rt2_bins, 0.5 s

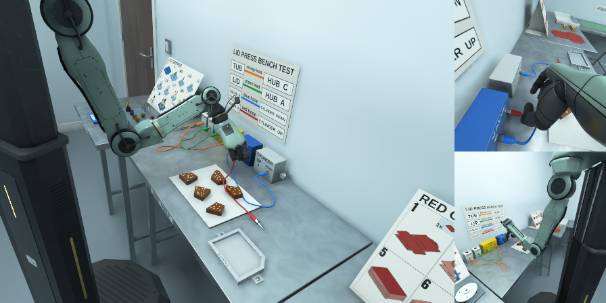R 464 -380 69, 37 -16 -91, -61 -79 -11, 15, tips 22 32 128, 23 80 130, 8 53 87, -14 48 78. Base. Camera -461 -766 641, 79 38 -49, 48 -88 8

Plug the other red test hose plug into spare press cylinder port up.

0 53 85 130 116 128 34 224 128 128 128 128 128 128 128 128 128 128 128 128 128 128 128
